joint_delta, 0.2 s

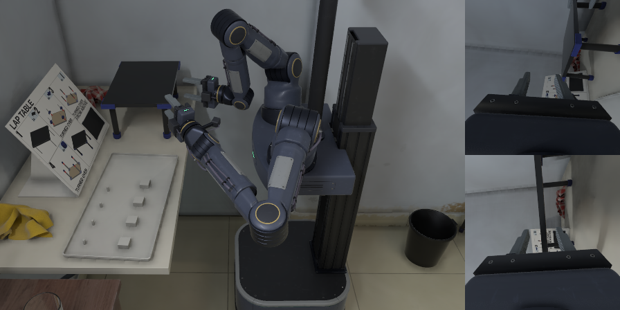R joints -50 66 -30 147 53 -92 110, 419 -200 153, 93 -36 0, 0 0 -100, 55. L joints 72 86 82 130 -58 -2 -137, 452 66 229, 54 -82 17, 11 -12 -99, 50. Torso joints 505. Base. Camera 265 1280 918, -1 -81 -59, -100 1 0

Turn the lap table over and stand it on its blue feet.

R487511528513539487511500 L500500499500500500500500 B500500500
